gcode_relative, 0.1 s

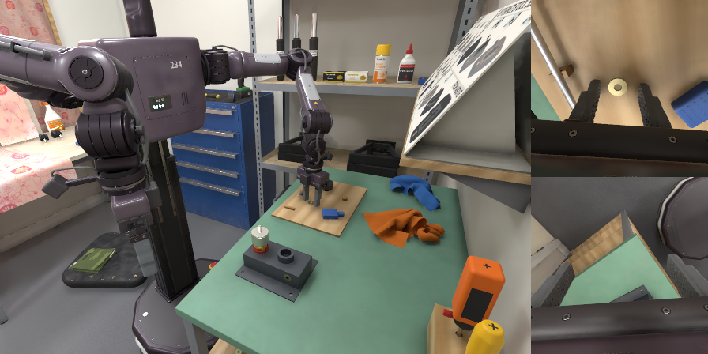R 450 -275 220, 0 0 -100, -95 31 0, 110. L 415 324 23, 0 0 -100, 98 -19 0, 44. Camera 873 -403 534, -61 66 -44, 74 67 -4

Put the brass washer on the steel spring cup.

T2 G91 G1 X-0.5 Y-0.1 Z-1.0
